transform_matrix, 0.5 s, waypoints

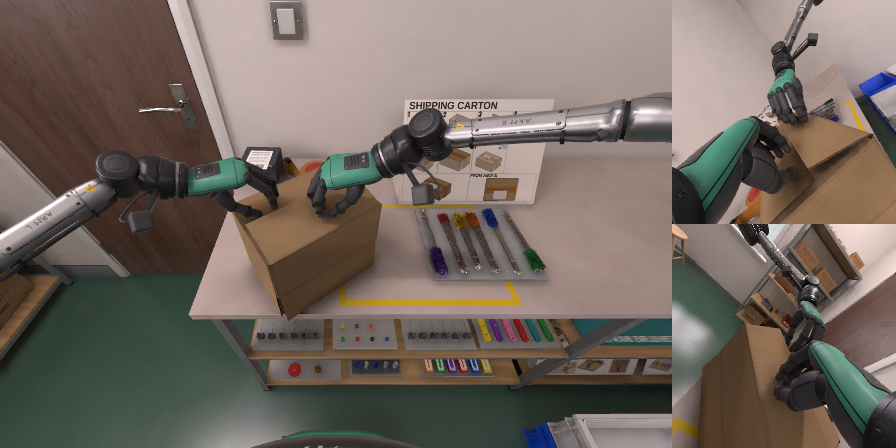R 472 14 1047, 11 29 -95, -2 96 29, 5, tips 15 37 124, 21 58 125, 4 58 126, -13 59 122, -28 60 110. L 483 138 1048, 19 -47 -86, -30 81 -51, 21, tips 14 -28 125, 21 -65 125, 4 -65 125, -13 -65 121, -28 -67 109. Base. Head 0 45. Camera 92 -1 1414, 69 0 -73, 0 -100 0
right matrix: -0.994 -0.021 0.111 0.472 0.012 0.958 0.287 0.014 -0.112 0.286 -0.952 1.047; gripper: 0.005; thumb: 0.015 0.037 0.124; index: 0.021 0.058 0.125; middle: 0.004 0.058 0.126; ring: -0.013 0.059 0.122; little: -0.028 0.060 0.110
left matrix: -0.937 -0.296 0.186 0.483 -0.349 0.809 -0.472 0.138 -0.011 -0.507 -0.862 1.048; gripper: 0.021; thumb: 0.014 -0.028 0.125; index: 0.021 -0.065 0.125; middle: 0.004 -0.065 0.125; ring: -0.013 -0.065 0.121; little: -0.028 -0.067 0.109
base: 0.000 0.000 0.000
head: 0.000 0.786

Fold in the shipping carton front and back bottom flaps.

right matrix: -0.994 -0.021 0.105 0.472 0.010 0.959 0.285 0.013 -0.106 0.284 -0.953 1.039; gripper: 0.017; thumb: 0.016 0.025 0.126; index: 0.021 0.057 0.125; middle: 0.004 0.058 0.125
left matrix: -0.996 -0.053 0.078 0.481 -0.087 0.839 -0.537 0.138 -0.037 -0.541 -0.840 1.050; gripper: 0.062; thumb: 0.016 0.001 0.122; index: 0.021 -0.076 0.125; middle: 0.004 -0.077 0.125; ring: -0.013 -0.077 0.121; little: -0.028 -0.079 0.109
